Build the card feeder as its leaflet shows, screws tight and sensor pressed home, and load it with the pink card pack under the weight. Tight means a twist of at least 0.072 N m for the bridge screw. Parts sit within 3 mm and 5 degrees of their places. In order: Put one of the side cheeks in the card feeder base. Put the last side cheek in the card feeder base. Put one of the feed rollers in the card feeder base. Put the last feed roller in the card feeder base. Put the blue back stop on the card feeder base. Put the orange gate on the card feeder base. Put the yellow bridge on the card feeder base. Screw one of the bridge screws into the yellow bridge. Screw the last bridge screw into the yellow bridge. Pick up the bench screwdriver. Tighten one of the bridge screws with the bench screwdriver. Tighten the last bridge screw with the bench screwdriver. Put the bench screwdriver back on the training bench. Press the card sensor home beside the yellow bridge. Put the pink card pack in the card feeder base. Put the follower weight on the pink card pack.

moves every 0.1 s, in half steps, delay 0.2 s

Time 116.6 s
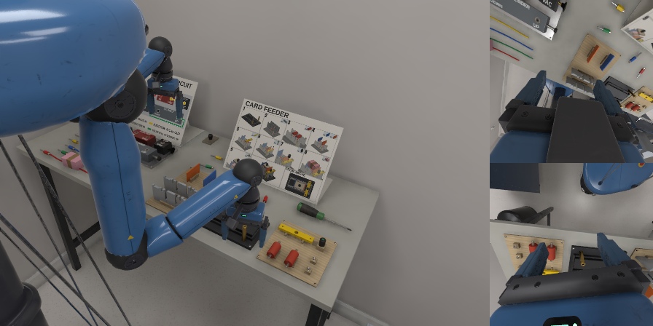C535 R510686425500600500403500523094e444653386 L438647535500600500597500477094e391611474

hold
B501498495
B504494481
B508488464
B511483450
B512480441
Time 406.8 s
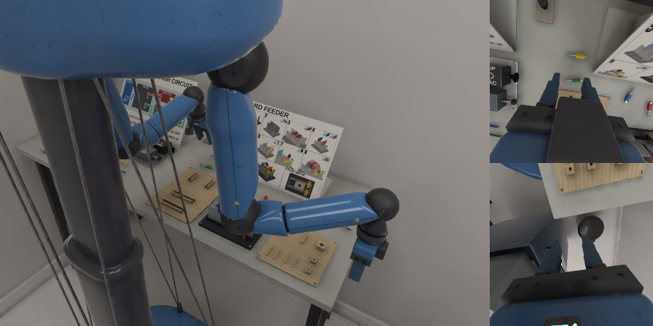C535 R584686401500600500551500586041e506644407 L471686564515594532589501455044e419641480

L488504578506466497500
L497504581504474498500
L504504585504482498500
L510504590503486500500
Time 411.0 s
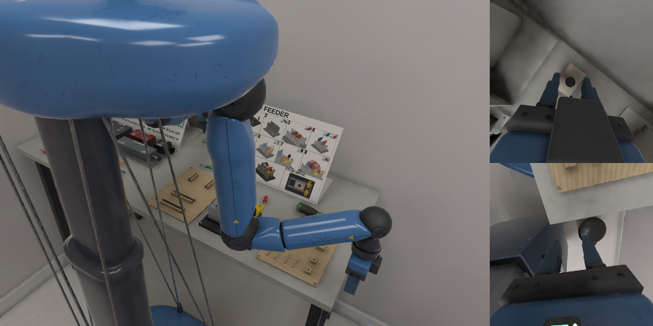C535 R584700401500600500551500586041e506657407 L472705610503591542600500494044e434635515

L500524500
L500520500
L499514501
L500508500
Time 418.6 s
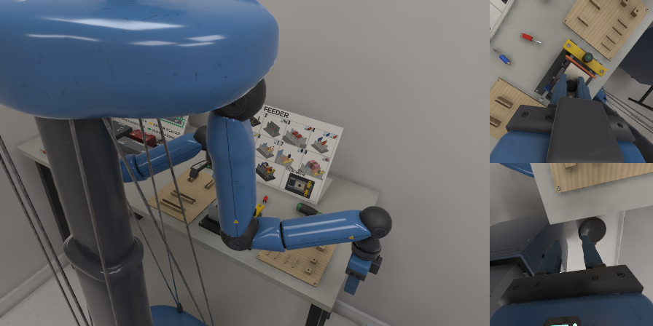C535 R584700401500600500551500586041e506657407 L505684469542591496492500400021e406658462

L499510499
L499512499
L500510500
L499506501
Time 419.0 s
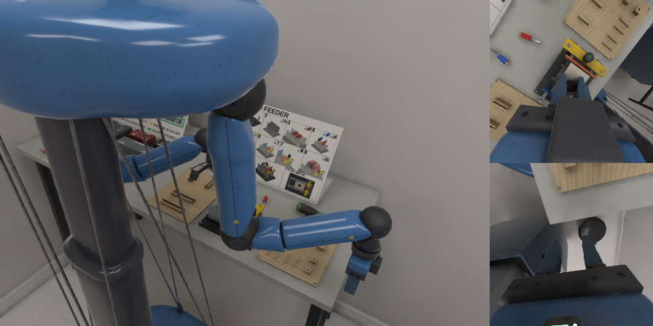C535 R584700401500600500551500586041e506657407 L505687469542591496492500400021e405658462

L497504500
L499504499
hold
L500504500
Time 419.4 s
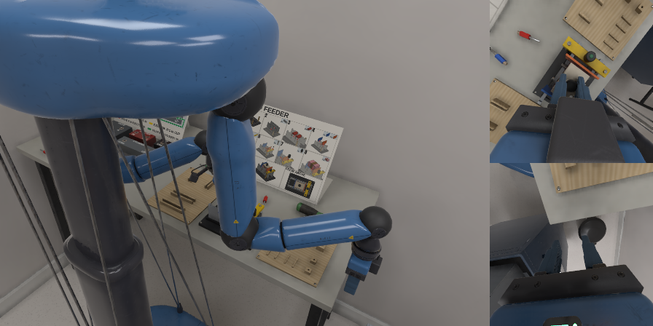C535 R584700401500600500551500586041e506657407 L505688469542591497492500400021e404658462

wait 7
L500502500
L500500500500500500517
hold
hold
hold
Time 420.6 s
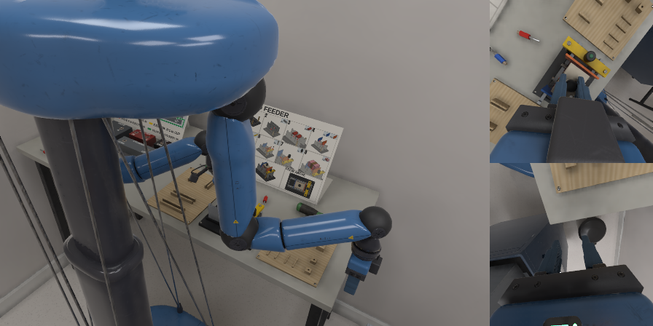C535 R584700401500600500551500586041e506657407 L505688469542591496492500400021e404658462

hold
hold
hold
L500494500
L497484500
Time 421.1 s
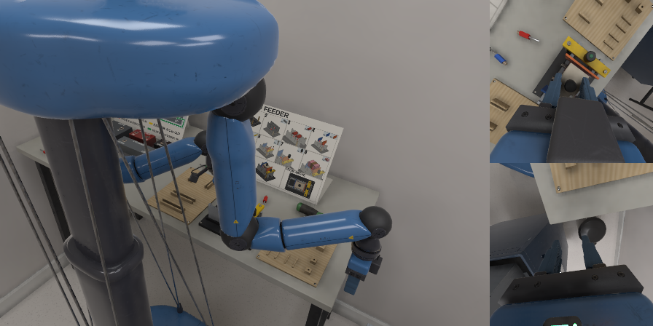C535 R584700401500600500551500586041e506657407 L505688469542591496492500400038e404658462

L494470500
L492460500
L482456505
L471456511
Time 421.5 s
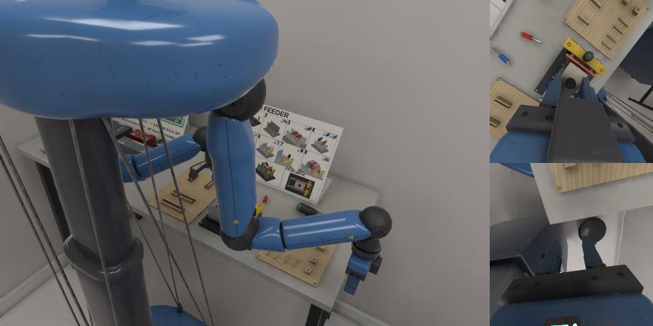C535 R584700401500600500551500586041e506657407 L504682469542591496492500400038e405658462

L458466519
L449476527
L445480528
L445480528
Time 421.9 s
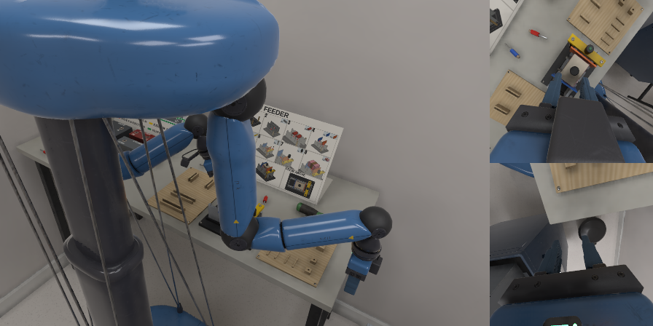C535 R584700401500600500551500586041e506657407 L496675474542591496492500400038e401657461

L452484524
L463488520500500500500
L474492514
L483494509
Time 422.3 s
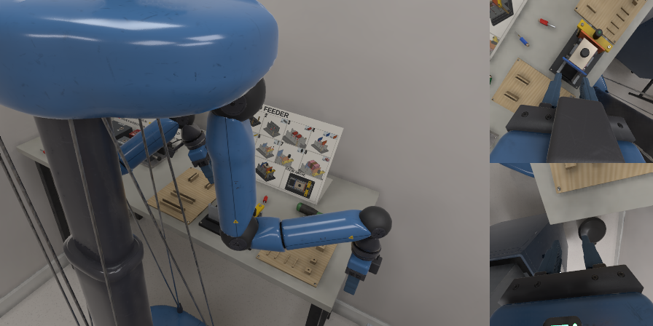C535 R584700401500600500551500586041e506657407 L485671479542591496492500400038e394657457

L493496505
hold
hold
L500500500
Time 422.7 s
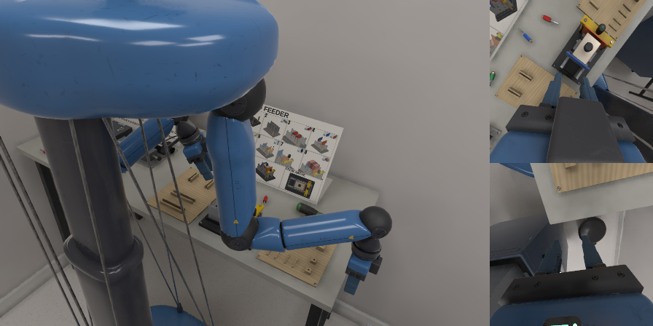C535 R584700401500600500551500586041e506657407 L483670480542591496492500400038e393656456

hold
hold
hold
hold
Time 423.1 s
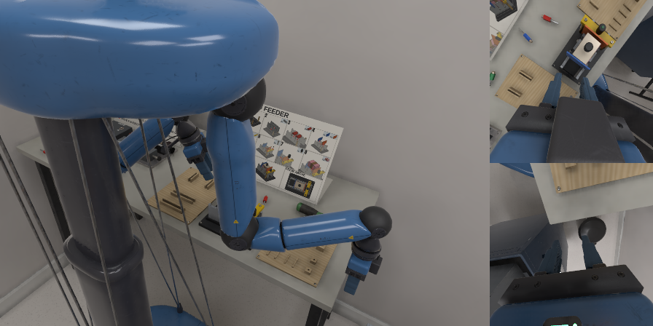C535 R584700401500600500551500586041e506657407 L483670480542591496492500400038e393656456

hold
hold
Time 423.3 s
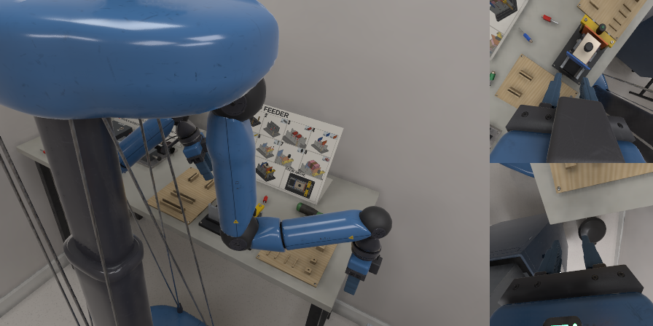C535 R584700401500600500551500586041e506657407 L483670480542591496492500400038e393656457

hold
hold
hold
hold
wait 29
done
